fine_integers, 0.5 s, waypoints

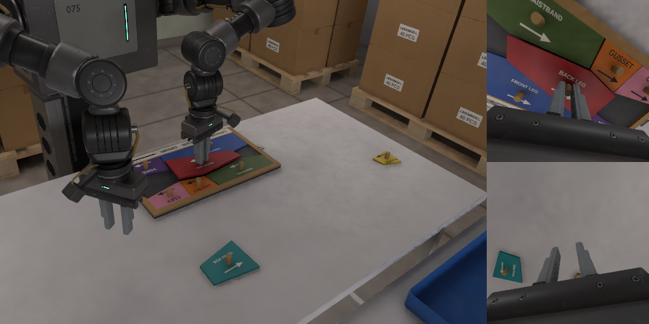R 596 -242 98, 0 0 -100, -88 -47 0, 28. L 449 85 38, 2 0 -100, 20 -98 1, 11. Base. Camera 1181 -538 691, -56 60 -57, 69 72 8
59628,-24223,9845,-26889,16157,-18,2829,44900,8522,3764,31206,3087,247,1145,0,0,0

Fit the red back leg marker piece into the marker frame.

59620,-24231,9878,-27072,15998,-3,2830,44606,9082,3164,30960,3064,810,0,54,2,12
